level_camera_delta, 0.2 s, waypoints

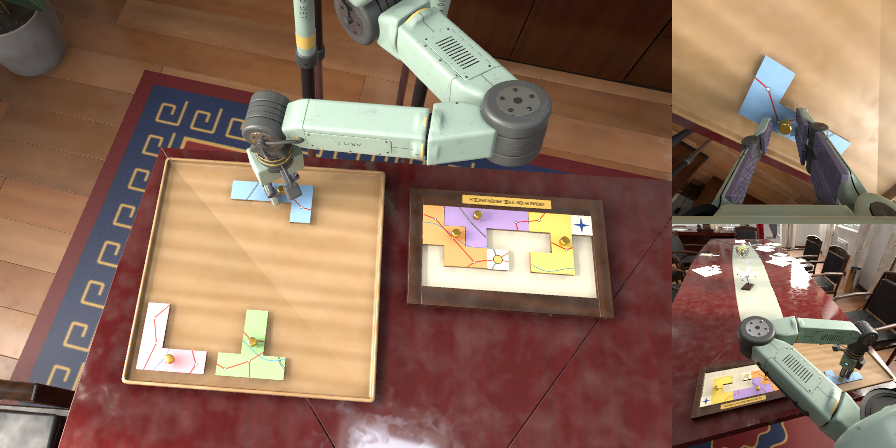R -104 1013 465, 0 100 0, -90 0 -43, 30. Base. Camera 1050, 0 93 36, 100 0 0

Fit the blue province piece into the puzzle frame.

R500502500500500500478 B500500500
